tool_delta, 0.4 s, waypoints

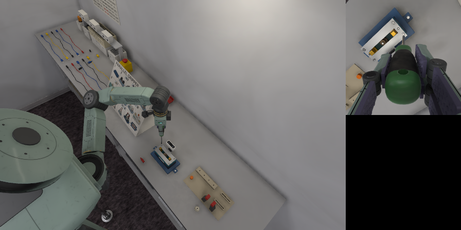R -33 851 535, 0 100 0, 0 0 100, 30. Base. Camera 1094, 2 81 59, 100 -3 0

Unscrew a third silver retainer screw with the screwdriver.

R500498516500500500470 B500500500
